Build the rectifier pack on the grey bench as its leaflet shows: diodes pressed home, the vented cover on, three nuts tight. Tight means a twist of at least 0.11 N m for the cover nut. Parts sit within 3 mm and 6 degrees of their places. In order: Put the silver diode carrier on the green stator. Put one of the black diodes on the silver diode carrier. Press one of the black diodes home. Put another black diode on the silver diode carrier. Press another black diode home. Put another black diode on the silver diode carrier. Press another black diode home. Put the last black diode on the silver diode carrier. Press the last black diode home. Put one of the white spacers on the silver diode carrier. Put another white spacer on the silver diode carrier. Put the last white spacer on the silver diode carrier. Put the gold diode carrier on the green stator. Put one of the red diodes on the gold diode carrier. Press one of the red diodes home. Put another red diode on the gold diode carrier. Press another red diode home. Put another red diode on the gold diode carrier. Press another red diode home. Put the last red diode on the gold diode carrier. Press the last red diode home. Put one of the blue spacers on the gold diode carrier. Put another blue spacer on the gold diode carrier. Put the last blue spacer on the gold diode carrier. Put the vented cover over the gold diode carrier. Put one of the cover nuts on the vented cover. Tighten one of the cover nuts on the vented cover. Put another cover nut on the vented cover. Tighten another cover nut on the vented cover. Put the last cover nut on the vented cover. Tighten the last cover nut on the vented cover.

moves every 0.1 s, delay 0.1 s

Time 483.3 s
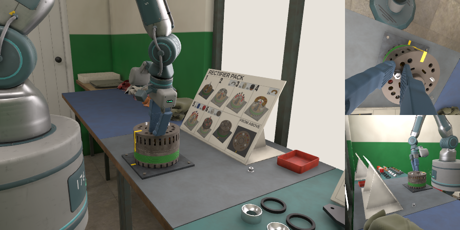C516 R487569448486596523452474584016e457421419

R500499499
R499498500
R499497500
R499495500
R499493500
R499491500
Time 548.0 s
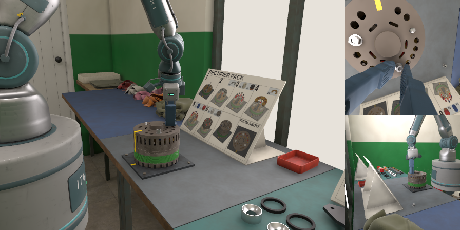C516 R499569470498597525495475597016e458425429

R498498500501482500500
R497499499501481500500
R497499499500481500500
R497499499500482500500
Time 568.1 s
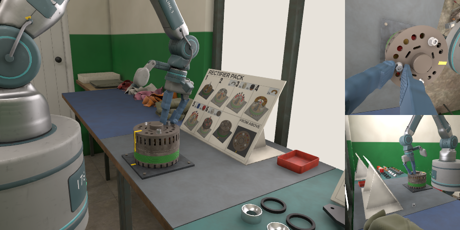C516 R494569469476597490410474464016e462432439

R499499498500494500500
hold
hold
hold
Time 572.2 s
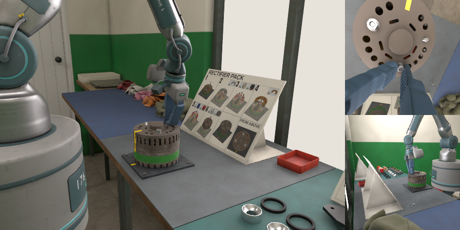C516 R498569471490597524462474589011e461426430

R501499498500518500500
R501499498500518500500
R501499498500518500500
R501499498500515500500
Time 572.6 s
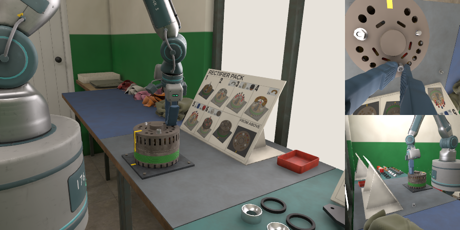C516 R499569470496597526487474596011e459425429

R500499498500511500500
R500499498500506500500
hold
hold
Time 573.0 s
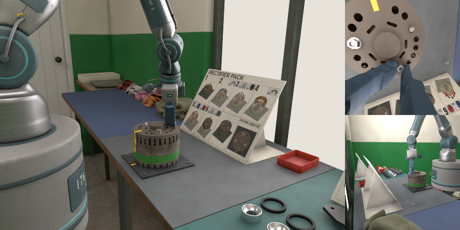C516 R499569470501597526504474596011e458425429

hold
R499499499500500499505
hold
hold
hold
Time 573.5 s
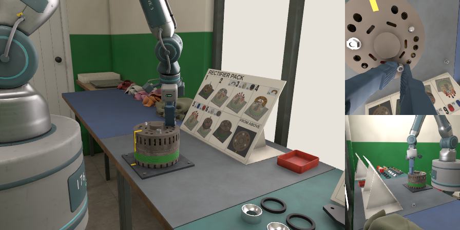C516 R499569470502597526504474596016e458424429

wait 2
R499498499
hold
R499498500500499500500
R499499500500496500500
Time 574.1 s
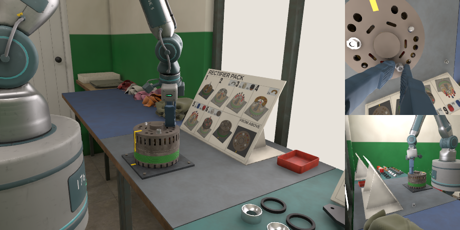C516 R499569470501597526504474596017e457424429

R498499500500491500500
R498499500500486500500
R498498500500483500500
R498498500500482500500
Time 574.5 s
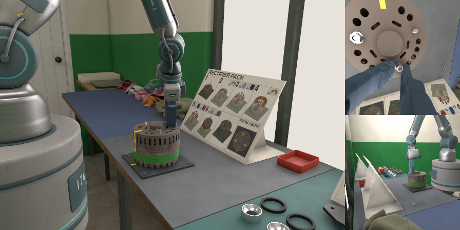C516 R499569470497597526489474596017e458425429

R497499499500482500500
R497499499500482500500
R497499500500481500500
R497499499500481500500
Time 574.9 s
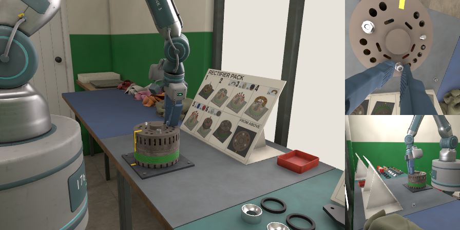C516 R498569471491597524463474589017e460426429

R497499499500482500500
R497498499500482500500
R497498499500482500500
R497498499500482500500
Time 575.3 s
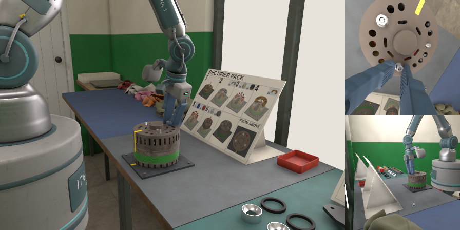C516 R497569471485597520440475576017e461427431

R497499499500481501500
R497499498500481501500
R497499498500482500500
R497499498500482499500
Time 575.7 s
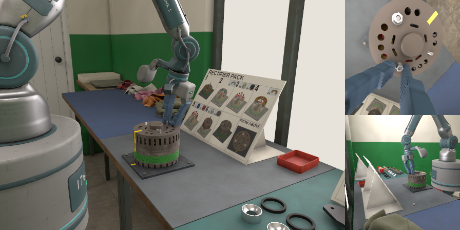C516 R496569471479597515422474556017e463429432

R497499498500482500500
R498499498500482500500
R498499497499481500500
R497499498499481500500
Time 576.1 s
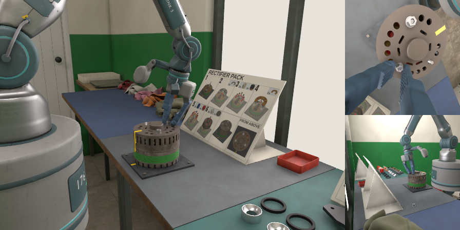C516 R495569470476597509409474533017e463430434

R497499498500482500500
R497499497500482500500
R498499497500482500500
R498498498500482500500
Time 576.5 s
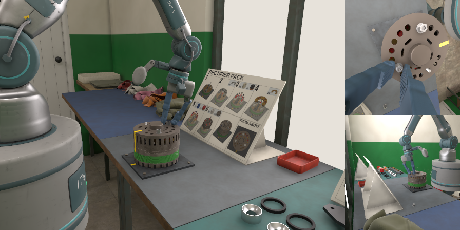C516 R494569470474597502404474507017e463431436

R498498498500482500500
R497499497500481500500
R498499496500481500500
R499499497500482500500
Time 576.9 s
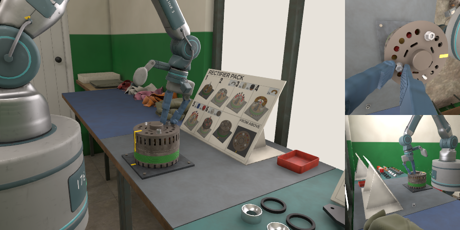C516 R494569469475597495406474480017e463431438

R499499497500483500500
R498499497500485499500
R498499498500489499500
R499499498499494500500
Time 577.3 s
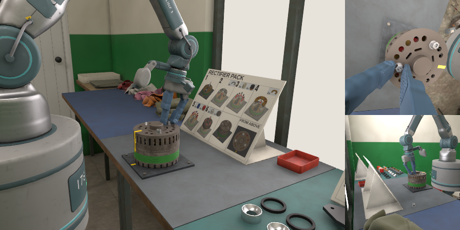C516 R494569468477597489413475458017e462432440

hold
R499499499500500500500
hold
R499498499
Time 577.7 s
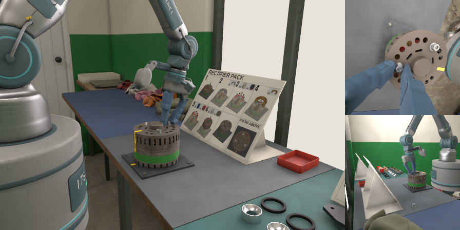C516 R494569468477597488414474455017e462432440

R500498500
R500498501501500500493
R500499500
hold
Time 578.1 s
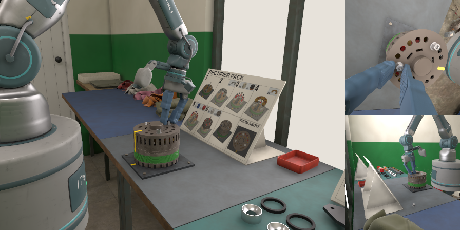C516 R494569469477597488414474455017e462432440

hold
hold
R499498499500500500496
hold
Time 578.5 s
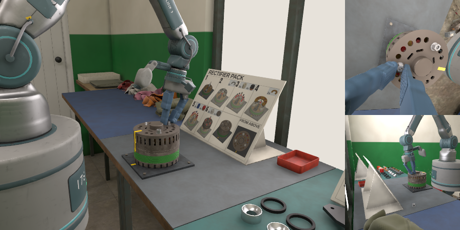C516 R494569469477597488414475455012e462432440

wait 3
R499498499500501500500
R499498499500505500500
R499498500500509499500
R499498500500513499500
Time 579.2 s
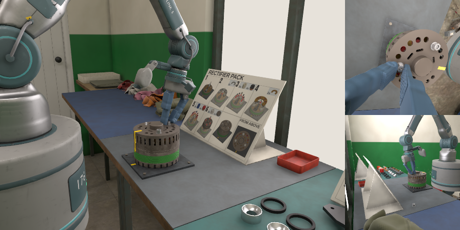C516 R494569469477597489413474458011e462432440

R499498501500516500500
R499498501500518500500
R499499501500519500500
R499498500501519500500
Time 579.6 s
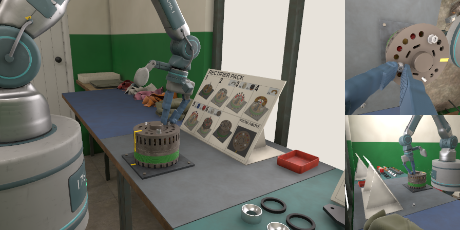C516 R494569469475597494406475478011e463432438

R499498500501519500500
R499498500500519500500
R499498500499519500500
R499498500500518500500
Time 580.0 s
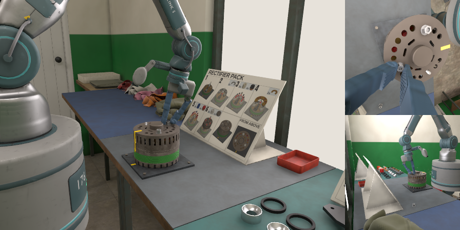C516 R495569470475597502403475505011e463431436

R499498500500518500500
R500498500500519500500
R500498500500519501500
R500498500500519500500
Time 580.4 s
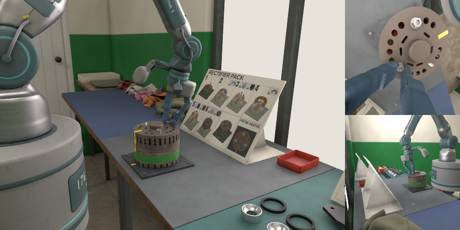C516 R496569470476597509408475531011e463430434

R500498500500519500500
R500498499500519500500
R500498499500518500500
R500498499500518500500
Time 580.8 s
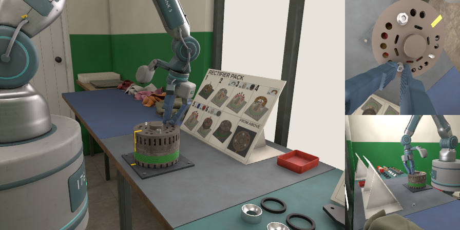C516 R496569471479597515421474555011e463429432

R500498499500519500500
R500498499500519500500
R500498499500519500500
R500498499500518501500
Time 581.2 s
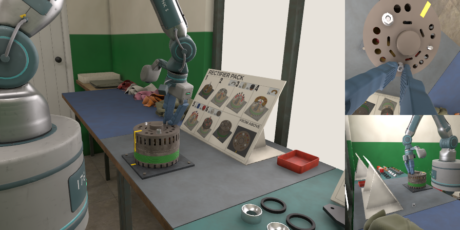C516 R497569471484597521438474574011e462427431

R500498498500518501500
R500498498500519500500
R500498498500519500500
R500498498500518500500
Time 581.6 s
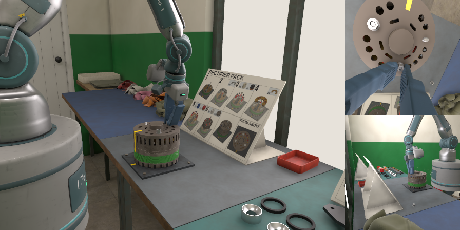C516 R498569471490596525461474588011e460426429

R500498498500518500500
R500498498500519500500
R500498498500518501500
R500498498500515501500
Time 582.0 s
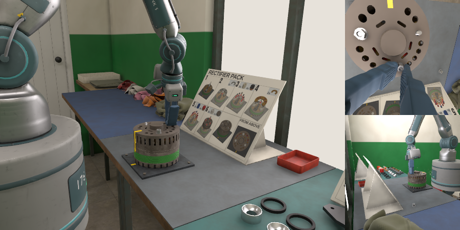C516 R499569470497596527487473595011e459425429

R500498498500511500500
R499498498500507500500
hold
hold
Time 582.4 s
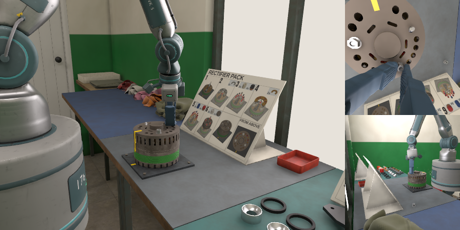C516 R499569470501596527504473596011e458424428

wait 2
R499498499500499500514
R499498499499499500505
hold
R499499499
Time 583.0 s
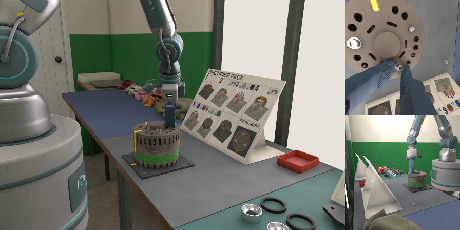C516 R499569470501596526503474596023e458424429

R499499500
hold
R498499500501496500500
R498499499501492500500
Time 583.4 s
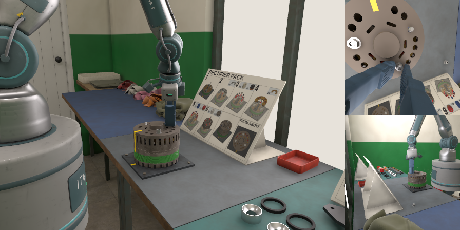C516 R499569470501597526503474597016e457424429

R498498499500487500500
R498498500500483500500
R498498500500481500500
R497499500500481500500
